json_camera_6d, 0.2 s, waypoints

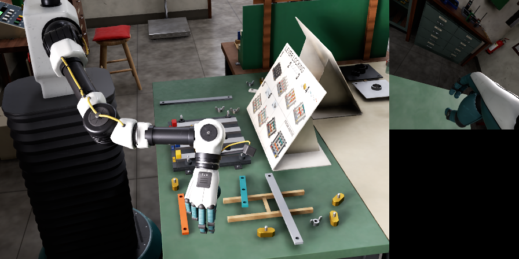R 40 233 1161, 6 86 50, -24 50 -83, 29, tips 15 25 124, 23 69 125, 6 69 126, -10 40 66, -21 39 60. Base. Camera 877, -5 -86 -51
{"arm": {"position": [0.040, 0.233, 1.161], "rotation": [0.970, 0.073, -0.234, -0.238, 0.502, -0.832], "gripper": 0.029, "thumb": [0.015, 0.025, 0.124], "index": [0.023, 0.069, 0.125], "middle": [0.006, 0.069, 0.126], "ring": [-0.010, 0.040, 0.066], "little": [-0.021, 0.039, 0.060]}, "base": [0.000, 0.000, 0.000]}

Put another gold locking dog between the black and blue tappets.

{"arm": {"position": [0.040, 0.239, 1.159], "rotation": [0.970, 0.075, -0.232, -0.238, 0.504, -0.830], "gripper": 0.029, "thumb": [0.015, 0.025, 0.124], "index": [0.023, 0.069, 0.125], "middle": [0.006, 0.070, 0.126], "ring": [-0.010, 0.040, 0.065], "little": [-0.021, 0.039, 0.060]}, "base": [-0.011, -0.058, 0.155]}
